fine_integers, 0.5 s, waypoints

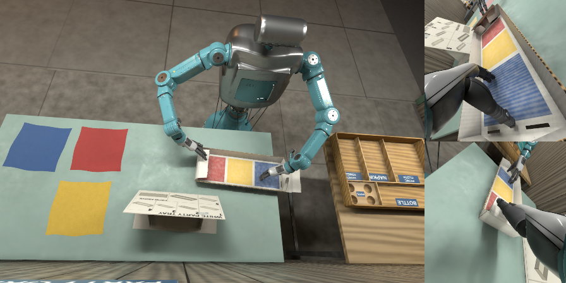R 462 -359 865, 4 -10 -99, 36 93 -8, 30, tips 56 104 74, 27 143 97, 4 154 101. L 570 123 819, 6 7 -100, -23 97 5, 96, tips 15 12 123, 21 -105 124, 4 -108 125. Base. Camera 960 -376 2076, -42 11 -90, 0 99 13
46162,-35904,86508,5536,30288,-1408,3013,5569,10357,7440,2651,14338,9696,431,15403,10062,57023,12322,81940,-3585,30519,906,9600,1547,1199,12310,2146,-10533,12415,395,-10796,12523,0,0,0

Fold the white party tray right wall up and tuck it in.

46658,-36055,86466,5006,30456,-3244,2902,5571,10353,7443,2727,14314,9731,632,15114,10459,56449,13038,80395,-3404,30766,1839,8768,1558,1175,12328,2154,-10539,12412,791,-8665,12748,4,0,-1
